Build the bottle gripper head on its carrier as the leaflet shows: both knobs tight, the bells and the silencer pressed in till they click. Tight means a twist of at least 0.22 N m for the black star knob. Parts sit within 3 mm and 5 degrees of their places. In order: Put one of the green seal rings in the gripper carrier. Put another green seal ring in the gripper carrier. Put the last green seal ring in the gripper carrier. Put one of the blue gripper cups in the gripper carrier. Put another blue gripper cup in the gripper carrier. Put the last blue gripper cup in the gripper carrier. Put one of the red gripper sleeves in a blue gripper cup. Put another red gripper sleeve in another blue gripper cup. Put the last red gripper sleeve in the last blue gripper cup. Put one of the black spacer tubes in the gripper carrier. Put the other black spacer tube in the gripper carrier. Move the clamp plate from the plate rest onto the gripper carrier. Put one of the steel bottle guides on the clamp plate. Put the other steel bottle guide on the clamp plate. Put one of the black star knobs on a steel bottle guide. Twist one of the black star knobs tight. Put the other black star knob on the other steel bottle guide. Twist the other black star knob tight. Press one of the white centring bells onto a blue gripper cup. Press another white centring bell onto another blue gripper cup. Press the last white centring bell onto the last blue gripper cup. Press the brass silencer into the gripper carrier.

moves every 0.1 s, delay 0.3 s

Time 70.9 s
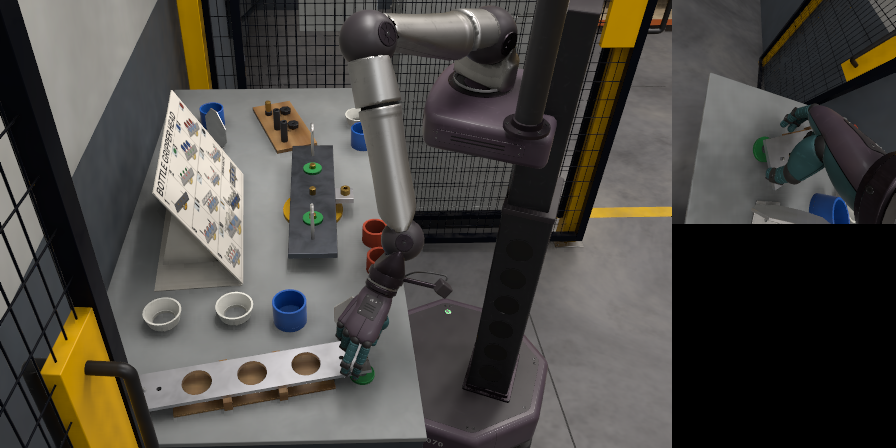C540 R514750447488599507451500413071t515504625i524590625m506590625r490540566l479539559e515624516

R502503499
R502505499
R502506500e498509500
R502506501
R501506501
R500506500
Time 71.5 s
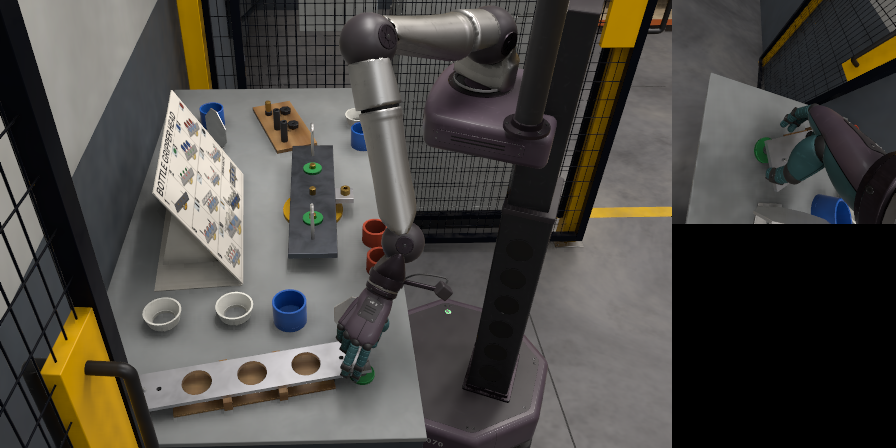C540 R514751447488599507451500413071t515504625i524590625m506590625r490540566l479539559e515625515

R500507499
R501507499
R501507500
R501507501
R501506501
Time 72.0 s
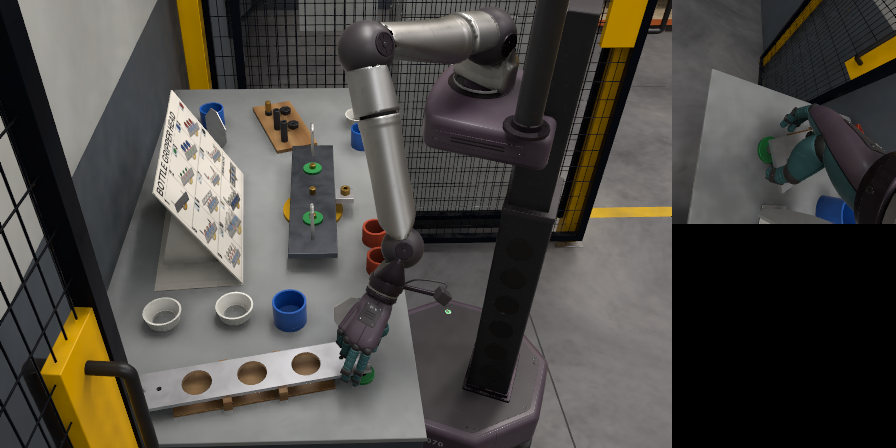C540 R514754447488599507451500413071t515504625i524590625m506590625r490540566l479539559e514629515

R501506501
R501506501
R501506501
R501505501
R501504501
